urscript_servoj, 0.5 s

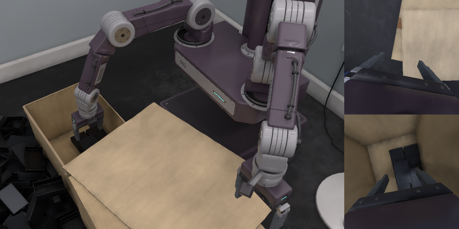R joints 4 81 74 -35 27 113, 490 -286 149, 2 -26 -96, -100 -7 -1, 88. L joints 45 28 99 0 53 -45, 330 461 453, 0 0 -100, 0 -100 0, 110. Torso joints 138. Camera 764 760 1257, -39 -60 -70, -84 54 0
servoj([0.0723, 1.4194, 1.2849, -0.6111, 0.4673, 1.9806]) # right
rq_move(50) # right
servoj([0.7920, 0.4922, 1.7313, -0.0006, 0.9191, -0.7925]) # left
rq_move(0) # left
set_torso([0.138])

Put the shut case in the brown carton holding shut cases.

servoj([0.0673, 1.0430, 1.5250, -0.4818, 0.5953, 1.8382]) # right
